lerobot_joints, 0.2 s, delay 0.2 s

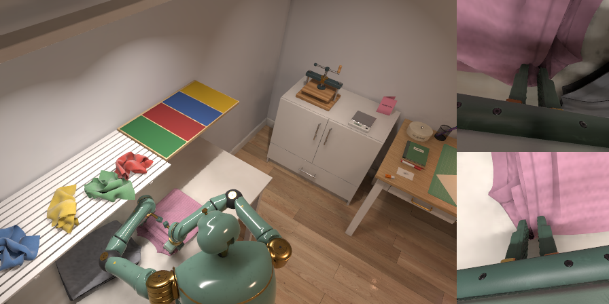R joints 110 -11 -104 96 105 -84 99, 402 147 810, 18 12 -98, 58 -82 0, 15. L joints 75 40 -59 97 98 -125 -56, 595 262 812, 21 15 -97, -57 82 0, 15. Torso joints 197. Base. Camera -406 260 2302, 65 -29 -70, -33 -94 8
{"right_j1.pos": 109.7, "right_j2.pos": -11.2, "right_j3.pos": -104.5, "right_j4.pos": 95.9, "right_j5.pos": 104.8, "right_j6.pos": -84.0, "right_j7.pos": 98.9, "right_grip.pos": 14, "left_j1.pos": 75.4, "left_j2.pos": 40.3, "left_j3.pos": -58.9, "left_j4.pos": 96.8, "left_j5.pos": 97.6, "left_j6.pos": -124.9, "left_j7.pos": -56.1, "left_grip.pos": 14, "t1.pos": 196.9, "forward.pos": 0.0, "left.pos": 0.0, "turn_left.pos": 0.0}

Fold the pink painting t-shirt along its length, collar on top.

{"right_j1.pos": 111.0, "right_j2.pos": -10.5, "right_j3.pos": -105.3, "right_j4.pos": 102.0, "right_j5.pos": 104.0, "right_j6.pos": -83.6, "right_j7.pos": 104.2, "right_grip.pos": 14, "left_j1.pos": 75.4, "left_j2.pos": 39.7, "left_j3.pos": -56.9, "left_j4.pos": 91.2, "left_j5.pos": 94.7, "left_j6.pos": -122.4, "left_j7.pos": -63.1, "left_grip.pos": 14, "t1.pos": 196.9, "forward.pos": 0.0, "left.pos": 0.0, "turn_left.pos": 0.0}
